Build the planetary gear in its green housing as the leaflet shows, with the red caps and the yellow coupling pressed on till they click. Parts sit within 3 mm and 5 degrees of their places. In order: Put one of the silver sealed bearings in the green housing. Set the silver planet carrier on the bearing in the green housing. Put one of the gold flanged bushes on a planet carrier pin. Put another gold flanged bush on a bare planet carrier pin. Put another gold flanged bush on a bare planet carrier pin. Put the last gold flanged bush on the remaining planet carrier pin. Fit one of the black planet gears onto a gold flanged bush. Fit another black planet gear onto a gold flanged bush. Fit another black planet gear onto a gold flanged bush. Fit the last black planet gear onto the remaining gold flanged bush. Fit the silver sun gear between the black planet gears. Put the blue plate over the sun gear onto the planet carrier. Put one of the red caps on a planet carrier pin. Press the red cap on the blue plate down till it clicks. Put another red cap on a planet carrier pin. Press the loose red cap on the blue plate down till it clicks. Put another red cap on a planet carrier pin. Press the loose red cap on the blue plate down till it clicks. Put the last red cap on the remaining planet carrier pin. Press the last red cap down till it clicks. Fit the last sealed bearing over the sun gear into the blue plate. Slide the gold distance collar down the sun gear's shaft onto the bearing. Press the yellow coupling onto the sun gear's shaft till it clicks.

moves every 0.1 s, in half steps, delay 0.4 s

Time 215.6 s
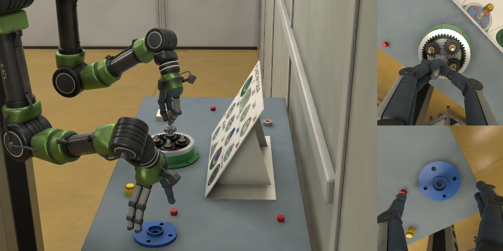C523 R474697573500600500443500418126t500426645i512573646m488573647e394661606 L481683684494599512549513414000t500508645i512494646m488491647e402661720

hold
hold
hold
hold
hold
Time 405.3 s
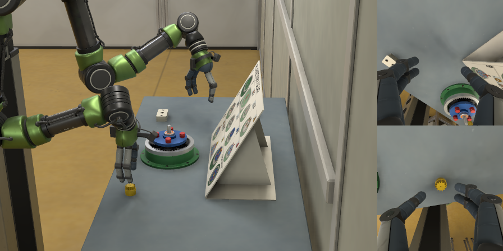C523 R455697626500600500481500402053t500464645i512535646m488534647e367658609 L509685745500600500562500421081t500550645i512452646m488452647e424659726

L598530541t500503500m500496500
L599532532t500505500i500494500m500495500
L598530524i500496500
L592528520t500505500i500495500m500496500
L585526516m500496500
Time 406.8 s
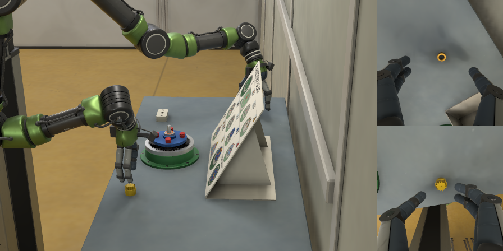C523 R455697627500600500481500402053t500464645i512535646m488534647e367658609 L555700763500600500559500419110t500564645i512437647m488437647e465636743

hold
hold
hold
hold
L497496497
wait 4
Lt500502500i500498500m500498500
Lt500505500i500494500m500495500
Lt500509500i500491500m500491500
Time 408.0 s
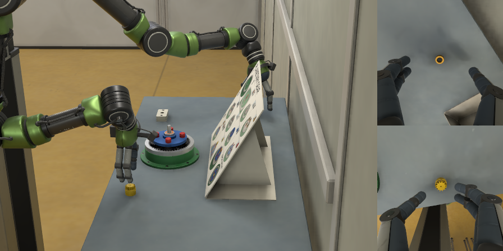C523 R455697627500600500481500402053t500464645i512535646m488534647e367658609 L556700763500600500559500419111t500565645i512437647m488437647e466636743

Lt500509500i500491500m500491500
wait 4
L499504498t500495500i500504500m500504500
L499510496t500488500i500512500m500512500
L499514496t500488500
L497516497t500489500i500511500m500510500
L497516499t500489500i500511500m500510500
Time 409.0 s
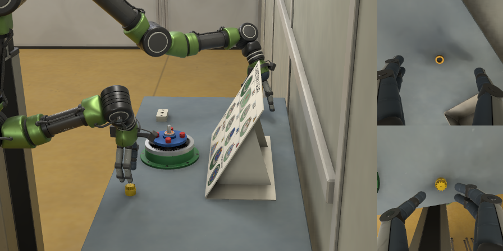C523 R455697627500600500481500402053t500464645i512535646m488534647e367658609 L556700763500600500559500419126t500574646i512427647m488427647e466636743

L497516499t500489500i500511500m500511500
L499516498t500489500i500511500m500511500
L499518498t500489499i500511499m500511499
L499518496t500489495i500511495m500511496
L499518496t500488490i500512491m500511492
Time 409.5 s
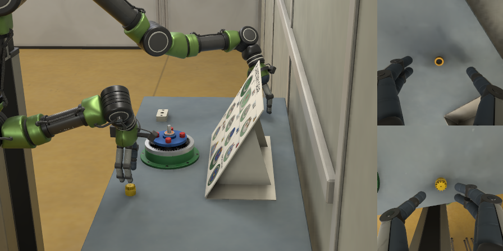C523 R455697627500600500481500402053t500464645i512535646m488534647e367658609 L556704763500600500559500419094t500556646i512445647m488444647e467635744

L497516499t500487485i500513485m500513485
L496516499t500488488i500511488m500512487
L496514499t500489493i500510493m500511492
L497516499t500500499i500499500m500499500
L497514499t500496498i500504498m500503498
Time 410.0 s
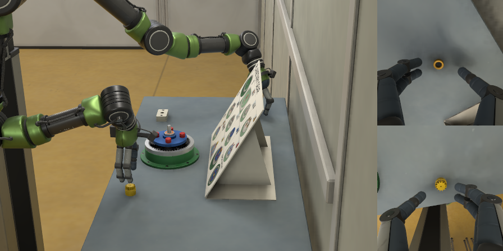C523 R455697627500600500481500402053t500464645i512535646m488534647e367658609 L556708763500600500559500419057t500537637i512464638m488463639e467634744

L497516499t500498499i500502499m500502499
L498514501t500495498i500504498m500505498
L498514501t500496499i500503499
Lt500500501i500501500m500501500
Lt500498500i500502500m500502500
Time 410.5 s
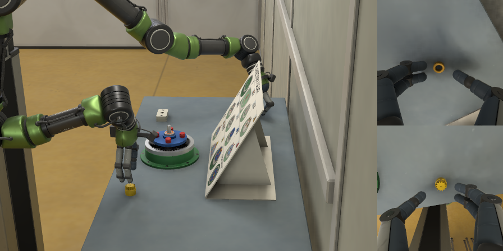C523 R455697627500600500481500402053t500464645i512535646m488534647e367658609 L556711763500600500559500419039t500528629i512472631m488472631e468633744

L497500499t500501500i500500501m500500501
Lt500498499i500501500m500502500
Lt500500501m500501500
Lt500500501i500501500
hold
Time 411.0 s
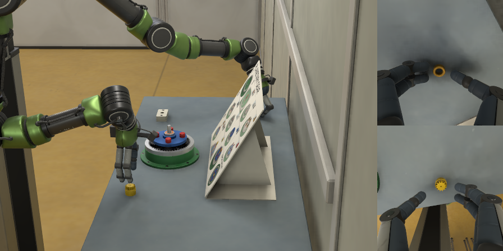C523 R455697627500600500481500402053t500464645i512535646m488534647e367658609 L556713763500600500559500419034t500526629i512475631m488474631e469632745

L499500496
L499502496
L499504496
L497504499
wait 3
Lt500496500i500504500m500504500
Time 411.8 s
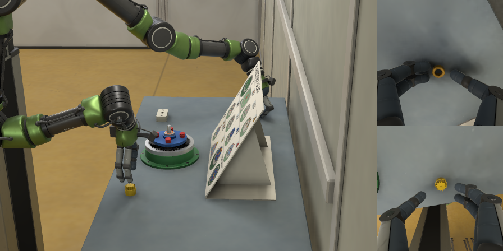C523 R455697627500600500481500402053t500464645i512535646m488534647e367658609 L556714763500600500559500419033t500525629i512476630m488475631e470632745

Lt500495500i500505500m500505500
Li500505500m500505500
Lt500495500i500505500m500505500
Lt500495500i500505500m500505500
Lt500495500i500505500m500505500
Lt500495500i500505500m500505500
Lt500495500i500505500m500505500
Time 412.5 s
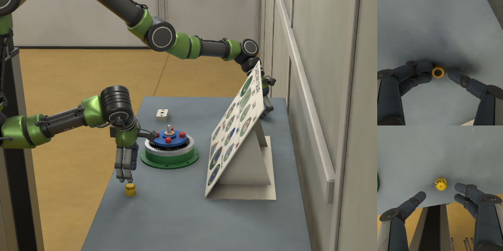C523 R455697626500600500481500402053t500464645i512535646m488534647e367658609 L556714763501600500559500419024t500522629i512480630m488480631e470632745

Lt500499500i500501500m500501500
Lt500498499i500501499m500502499
Lt500497498i500502498m500502498
Lt500496498i500503498m500503498
hold
hold
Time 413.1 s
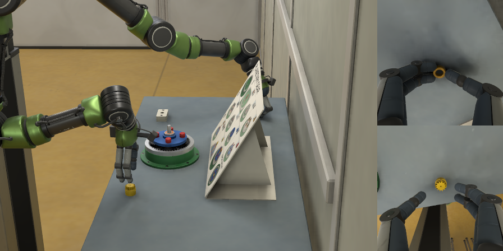C523 R455697627500600500481500402053t500464645i512535646m488534647e367658609 L556714763501600500559500419015t500517629i512485631m488485631e470632745

L497492499
L497484499
L497476499
L497474499
L496480499
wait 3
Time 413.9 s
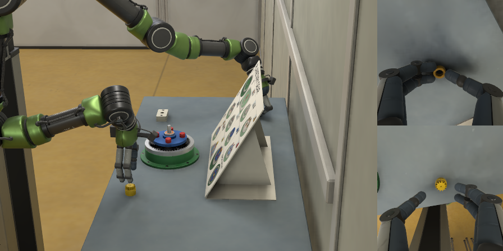C523 R455697627500600500481500402053t500464645i512535646m488534647e367658609 L556713763500600500559500419014t500516629i512485631m488485631e469633745

L499496498
hold
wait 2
L499496498
hold
hold
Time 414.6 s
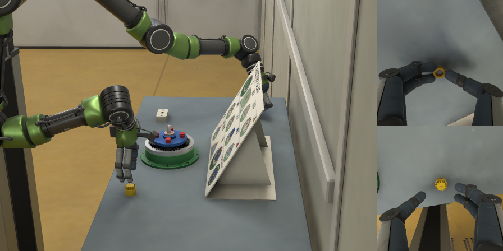C523 R455697627500600500481500402053t500464645i512535646m488534647e367658609 L556711763500600500559500419014t500516629i512485631m488485631e468634744

hold
L495490498
L490484495
L481476494
L471472491
L464470490
L460470489
L455472487
L453476487
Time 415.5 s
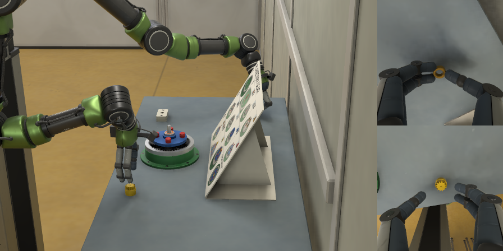C523 R455697627500600500481500402053t500464645i512535646m488534647e367658609 L555709763501600500559500419014t500516629i512485631m488485631e467635744

L450478486
L450480486
L445478484
L441478483
L432476482
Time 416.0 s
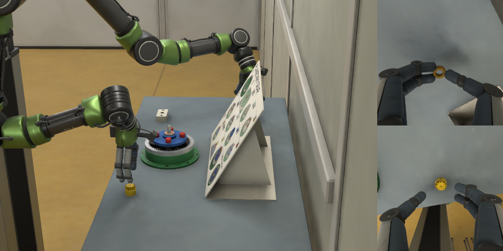C523 R455697627500600500481500402053t500464645i512535646m488534647e367658609 L547703761501600500559500419014t500516629i512485631m488485631e456644740

L422474479500498500500
L416470475
L412470468
L412468462
L413470455499498503500
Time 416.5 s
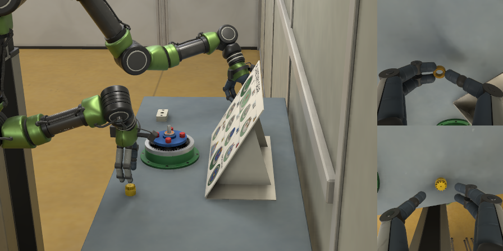C523 R455697627500600500481500402053t500464645i512535646m488534647e367658609 L536699758501600500559500419014t500516629i512485631m488485631e445651736

L419470448
L423472441
L427470435
L430470430500498500500
L435470426500498500500
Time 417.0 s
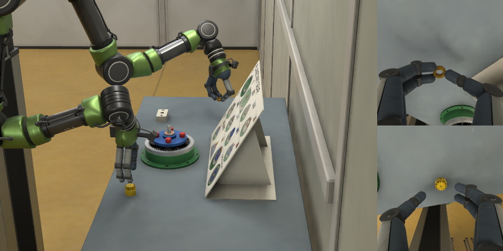C523 R455697627500600500481500402053t500464645i512535646m488534647e367658609 L520694752501600501560500420014t500516629i512485631m488485631e433656730

L438472425
L444472422
L450474420498498501500
L454476421
L457478424498498501500
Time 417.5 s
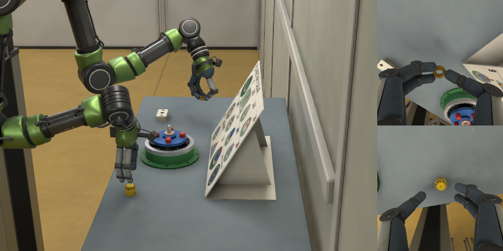C523 R455697626500600500481500402053t500464645i512535646m488534647e367658609 L505688738501600501561500421014t500516629i512485631m488485631e417660722

L458480426
L460482425500498500500
L462484425
L464486424
L466490423
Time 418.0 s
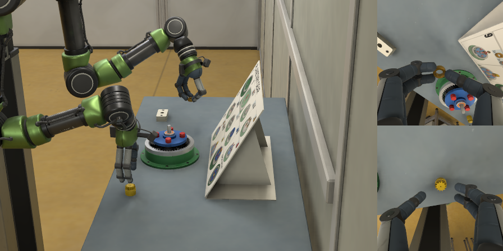C523 R455697626500600500481500402053t500464645i512535646m488534647e367658609 L496683723501600500562500421014t500516629i512485631m488485631e406661718

L467496421
L469500422
L472500423498500501500
L475500430
L475498437
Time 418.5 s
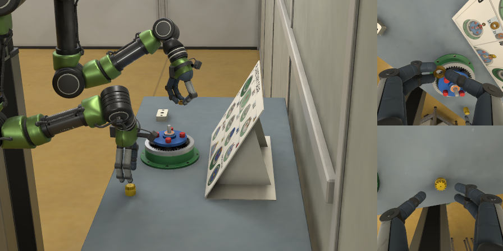C523 R455697626500600500481500402053t500464645i512535646m488534647e367658609 L489680708501600501562500422014t500516629i512485631m488485631e399661718

L477498442
L479498448
L484500455
L486500462
L490500472
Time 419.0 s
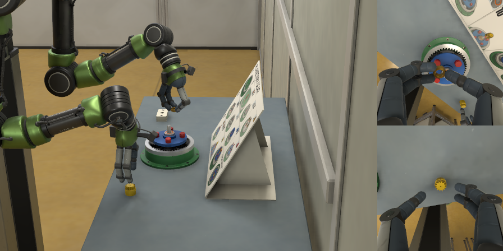C523 R455697626500600500481500402053t500464645i512535646m488534647e367658609 L484681693500600501563500422014t500516629i512485631m488485631e395660720

L491500480
hold
L496498495
hold
hold
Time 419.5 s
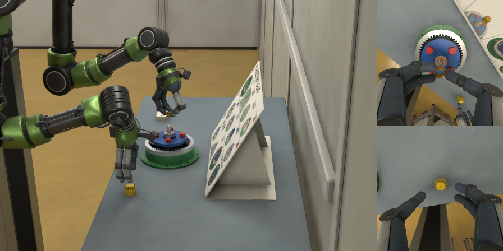C523 R455697626500600500481500402053t500464645i512535646m488534647e367658609 L481681685500600500562500422014t500516629i512485631m488485631e395660722

hold
hold
hold
L498500501
L499502503
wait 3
L496506501
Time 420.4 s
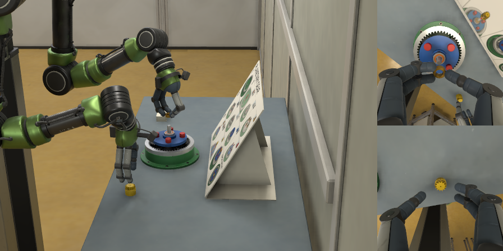C523 R455697626500600500481500402053t500464645i512535646m488534647e367658609 L480681684500600500562500422014t500516629i512485631m488485631e394660722

L496512501
L496518501
L497522503
L499522503
L498520501
L498516501
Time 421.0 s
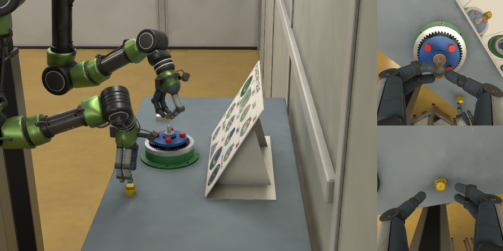C523 R455697626500600500481500402053t500464645i512535646m488534647e367658609 L480683685500600500562500422014t500516629i512485631m488485631e393660722

L498512501
hold
hold
hold
hold
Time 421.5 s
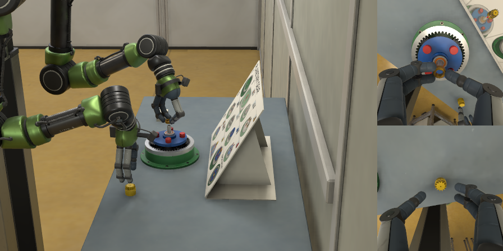C523 R455697626500600500481500402053t500464645i512535646m488534647e367658609 L480686685500600500562500422014t500516629i512485631m488485631e392659723

L499502498
hold
L499504498
L499504498
L499506498
L499506498
L499506498t500498500m500504498
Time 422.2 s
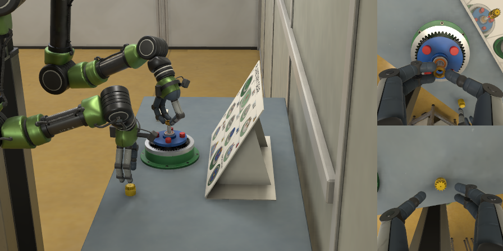C523 R455697626500600500481500402053t500464645i512535646m488534647e367658609 L480687685500600500562500422014t500516629i512485631m488485631e391659723

L497506499
L498506501
L498508501
L500508500
L500508500
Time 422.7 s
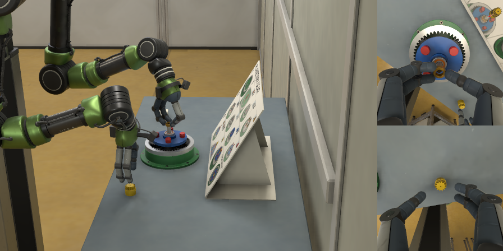C523 R455697626500600500481500402053t500464645i512535646m488534647e367658609 L480688684500600500562500422014t500517629i512485631m488485631e391659723

L500506500
hold
hold
hold
L497502499t500496498
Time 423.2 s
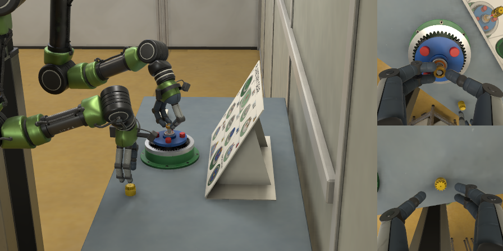C523 R455697626500600500481500402053t500464645i512535646m488534647e367658609 L480690685500600500562500422014t500517630i512486630m488485631e391659723

L497506499
L497508499
L498510501
L498510501
L498510501
L498508501
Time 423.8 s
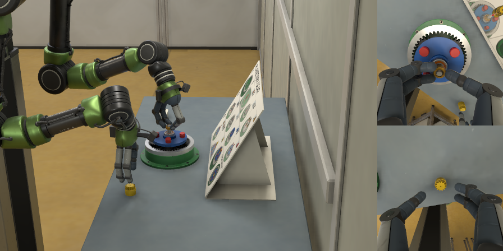C523 R455697626500600500481500402053t500464645i512535646m488534647e367658609 L480691685500600500562500422014t500516629i512485631m488485631e390659723

L498508501
hold
hold
hold
hold
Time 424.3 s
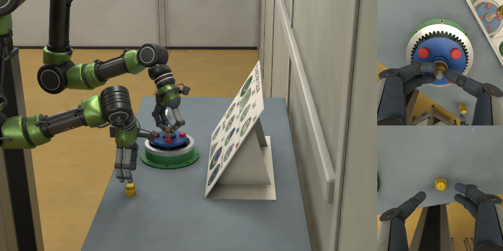C523 R455697626500600500481500402053t500464645i512535646m488534647e367658609 L480693685500600500562500422014t500516629i512485631m488485631e390659724

Lt500498499i500502499m500502499
Lt500500501i500501500m500501500
Lt500502500i500498500m500498500
Lt500503500i500497500m500497500
Lt500504500i500495500m500495500
Lt500507500i500492500m500492500
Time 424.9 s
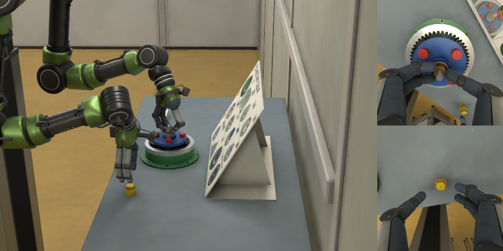C523 R455697626500600500481500402053t500464645i512535646m488534647e367658609 L480694685500600500562500422014t500517630i512485631m488485631e390659724

hold
hold
hold
hold
hold
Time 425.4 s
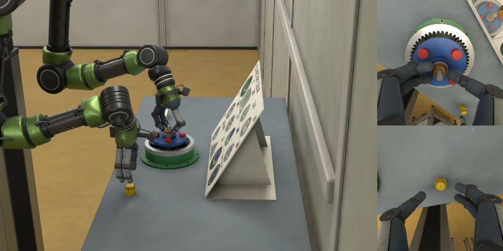C523 R455697626500600500481500402053t500464645i512535646m488534647e367658609 L480694685500600500562500422026t500522630i512479631m488479631e390659724

hold
R498506501 L500490500
R496512501 L500482500
R496516499 L500468500
R496518499 L501460502
R497518499 L499454503
R497520499t500501500i500499500m500499500 L499456504t500501500i500499500m500499500
R497520499 L500462513
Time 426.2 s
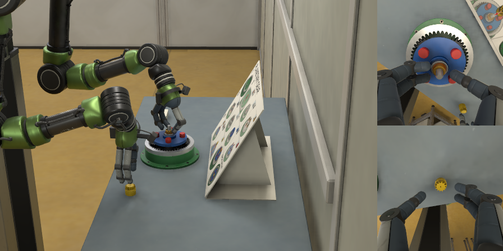C523 R455698626500600500481500402053t500464645i512535646m488534647e366658609 L480692685500600500562500422032t500525630i512476631m488476631e390659723

R497518499i500499500 L502470523t500502500i500498500m500498500
R500516500t500504499i500497499m500496499 L503478533
R500514500t500501500i500499500m500499500 L504484541t500502500i500498500m500498500
R498516501t500504500i500497500m500497500 L506488545
R498516501t500500501m500499500 L504492547t500502500i500498500m500498500
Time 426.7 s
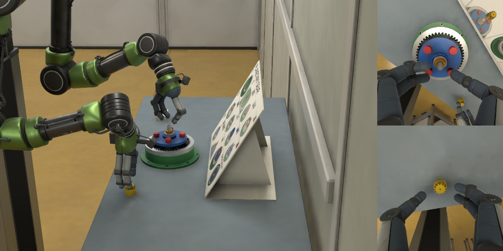C523 R454702626500600500481500402052t500465645i512534647m488534647e366658609 L481684686500600500562500422033t500526630i512476631m488475631e392660723

R496518501t500503500m500497500 L508492557i500498500
R498516501t500501500i500500501m500499500 L509494567t500503500i500496500m500497500
R498514501t500500499i500500501m500501500 L514492578
R498512501t500499500m500501500 L514494586t500503500i500497500m500496500
R498512501i500499500 L513492589t500503500i500497500
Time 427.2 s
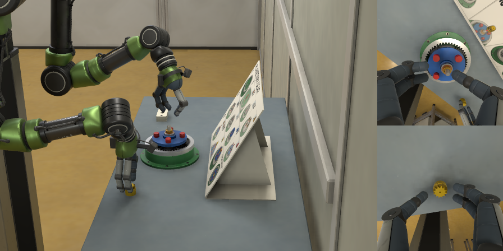C523 R454705626500600500481500402046t500468646i512531646m488531647e365658609 L482681694500600500562500422038t500528630i512473631m488473631e393660721

R498512501 L513492589t500503501i500497501m500496501
R500510500 L514492586t500504503i500496503m500496503
R500508500 L514492584t500504504i500496504m500496504
R499506498 L514494586t500505506i500495506m500495506
L515494588t500504505
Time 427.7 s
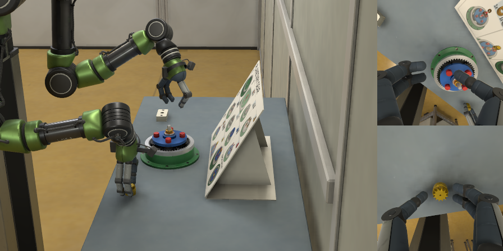C523 R454708626500600500481500402046t500468645i512531647m488531647e365658609 L485680710500600500562500422046t500532630i512469631m488469631e395660717

L516496590t500506508i500495508m500496507
R498500501 L515496593t500503505i500497505m500497505
L517498598t500506508i500494508m500494508
L517498600t500503504i500497505m500496505
L517498598t500507504i500493504m500493504
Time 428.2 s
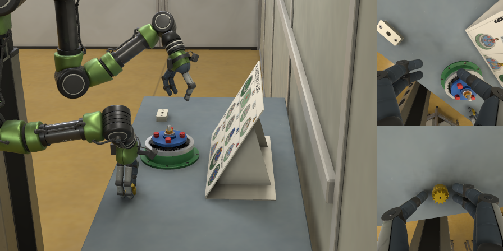C523 R454710626500600500481500402046t500468645i512531647m488531647e365658609 L488679727500600500562499422060t500539637i512462638m488462638e402661717

L516498592t500503501i500498501m500497501
L514498580502498499500t500506501i500494501m500495501
L511498571i500497500m500497500
L508498557t500505500i500495500m500495500
L506498547t500504500i500496500m500496500
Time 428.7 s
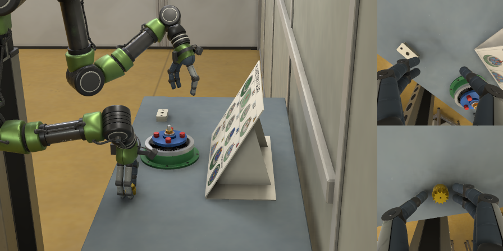C523 R454710626500600500481500402046t500468645i512531647m488531647e365658609 L492679748500600500562499422078t500548645i512453647m488453647e414661722

L504498535
L503496525
hold
hold
L498498501
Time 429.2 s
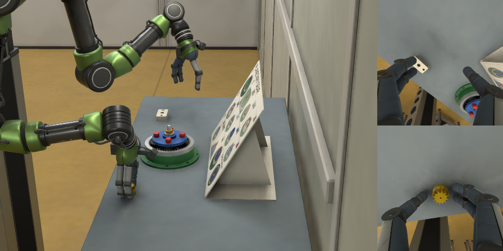C523 R454710626500600500481500402046t500468645i512531647m488531647e365658609 L495679759500600500563500422089t500554646i512448647m488448647e420660727

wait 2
Rt500505500i500494500m500495500
hold
Rt500505500i500494500m500495500
Rt500505500i500494500m500495500
Rt500505500i500494500m500495500
